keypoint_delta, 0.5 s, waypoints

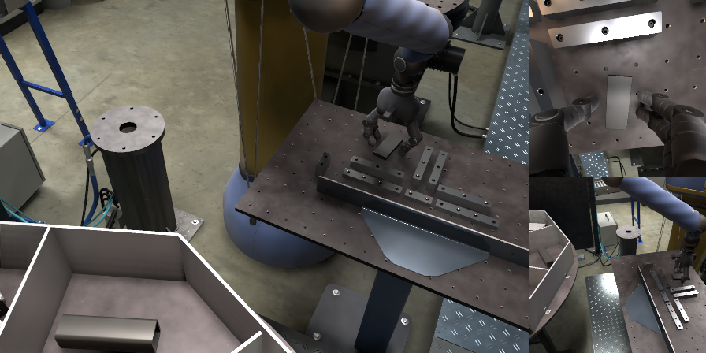R 348 902 1008, 0 100 1, -79 0 62, 63, tips 0 -43 177, 15 42 178, -15 42 178. Camera 904, 1 72 70, 100 -1 0

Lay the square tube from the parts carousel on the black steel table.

R480438482509501483492501517t500490500i500508500m500508500
